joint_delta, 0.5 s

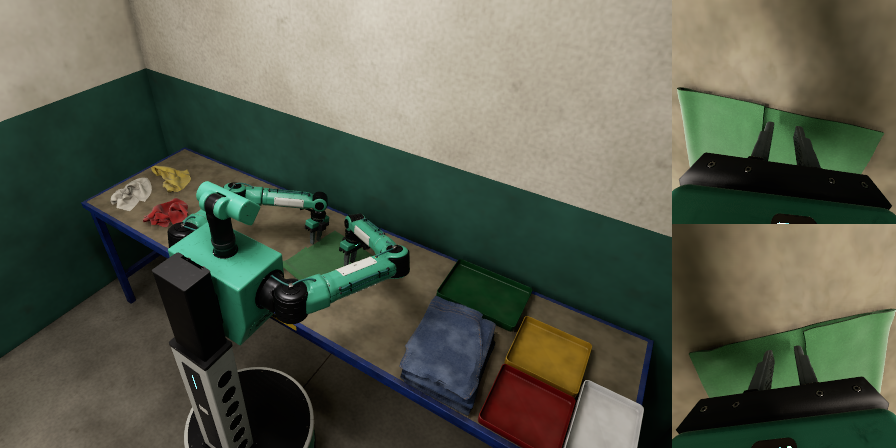R joints 88 27 -104 86 97 -79 -24, 611 -118 45, -15 2 -99, -98 16 15, 30. L joints 80 22 -90 76 88 -90 -45, 643 95 46, -15 3 -99, 97 -17 -16, 30. Torso joints 607. Base. Camera -646 -925 1470, 64 45 -63, 57 -82 0

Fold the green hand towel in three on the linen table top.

R527505506510443514518500 L522505511512456536507500 T504 B500500500
